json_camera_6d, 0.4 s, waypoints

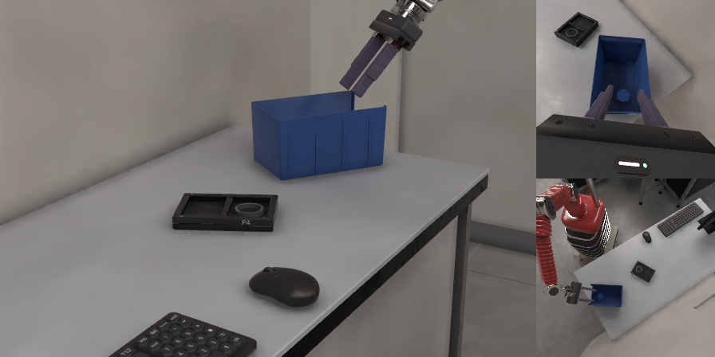R 173 -190 1758, -60 79 10, -28 -33 90, 58. Camera 570, -1 -94 -34
{"arm": {"position": [0.173, -0.190, 1.758], "rotation": [-0.751, -0.513, -0.415, -0.276, -0.327, 0.904], "gripper": 0.058}}

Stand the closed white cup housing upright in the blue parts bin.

{"arm": {"position": [0.191, -0.224, 1.752], "rotation": [-0.751, -0.513, -0.415, -0.278, -0.325, 0.904], "gripper": 0.058}}
